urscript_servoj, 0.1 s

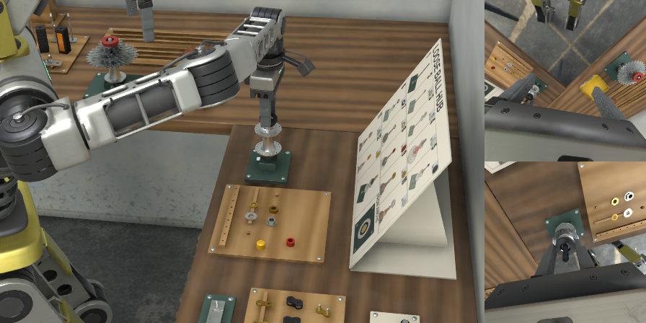R joints 101 4 -109 60 -71 80 88, 533 -13 128, 0 0 -100, -58 -81 0, 36. L joints 131 39 -94 114 128 -97 76, 319 121 324, 0 0 -100, 0 100 0, 110. Torso joints 433. Base. Camera 1 -1300 1046, 28 75 -60, 93 -36 -3
servoj([1.7666, 0.0761, -1.9105, 1.0485, -1.2359, 1.3972, 1.5309]) # right
rq_move(172) # right
servoj([2.2830, 0.6801, -1.6457, 1.9905, 2.2296, -1.6862, 1.3289]) # left
rq_move(0) # left
set_torso([0.433])
set_base([0.000, 0.000, 0.0000])

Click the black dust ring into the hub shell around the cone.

servoj([1.7615, 0.0761, -1.9126, 1.0489, -1.2387, 1.3920, 1.5315]) # right
rq_move(193) # right
set_base([0.000, 0.000, 0.0003])
